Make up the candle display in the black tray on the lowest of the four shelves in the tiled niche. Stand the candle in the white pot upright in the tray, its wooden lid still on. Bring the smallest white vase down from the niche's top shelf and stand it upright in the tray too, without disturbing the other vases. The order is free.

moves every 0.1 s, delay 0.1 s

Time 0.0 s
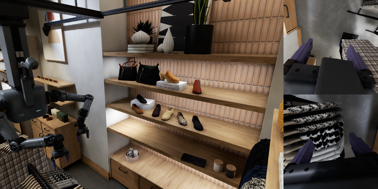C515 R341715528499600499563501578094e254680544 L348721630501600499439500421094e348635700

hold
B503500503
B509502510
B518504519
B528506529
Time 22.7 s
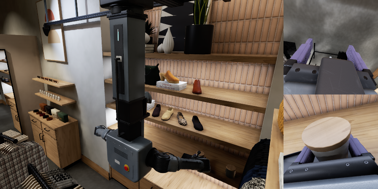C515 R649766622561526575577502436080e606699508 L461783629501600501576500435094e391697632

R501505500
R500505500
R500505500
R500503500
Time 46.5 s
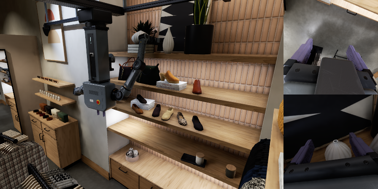C515 R561481725588506548548502412094e490536653 L359718780500600501585500447094e290632773

R505503502500502501500
R505504502500502501500
R504504501499501502500
R504504501
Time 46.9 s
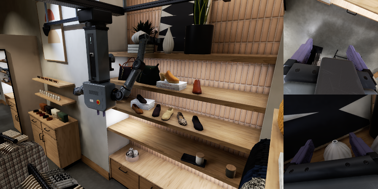C515 R563482725589508545545502411094e489536656 L359718780500600501585500447094e290632773

R504504501500501501500
R504504501500502501500
R504504501499501501500
R504504501499501502500
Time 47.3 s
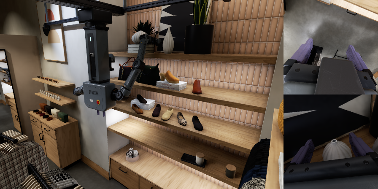C515 R565484726589510544544502410094e489536657 L359718780500600501585500447094e290632773

R504504501
R504504502499501501500
R505505500499501501500
R504504501499501501500
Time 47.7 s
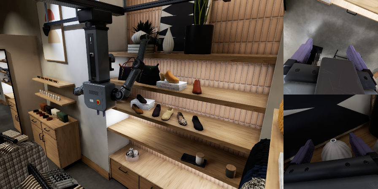C515 R567485726590513542542502409094e489536659 L359718780500600501585500447094e290632773

R505504500500501502500
R504504501500501502500
R504504500499501501500
R504504501499501501500
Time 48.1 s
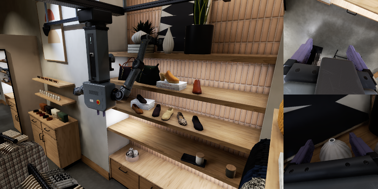C515 R569487726590515541541503409094e488536661 L359718780500600501585500447094e290632773

R504504501
R504503502499501501500
R505504501499501502500
R503504502500501502500
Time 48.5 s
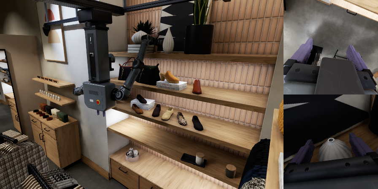C515 R570489727590517539540502408094e486536664 L359718780500600501585500447094e290632773

R504504501500501501500
R503503501499501501500
hold
hold
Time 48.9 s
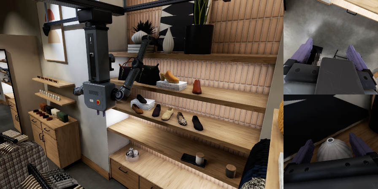C515 R572491727590519538538502408094e485536667 L359718780500600501585500447094e290632773

hold
R500501500
R501504499500500501500
R501505499499500502500
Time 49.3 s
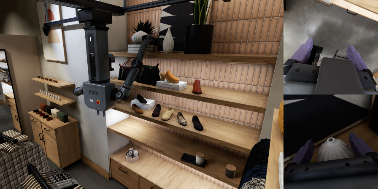C515 R572491727590520538538502408094e486536666 L359718780500600501585500447094e290632773

R500506500499500502500
R499506499499500502500
R501506498499500502500
R500505499500500502500
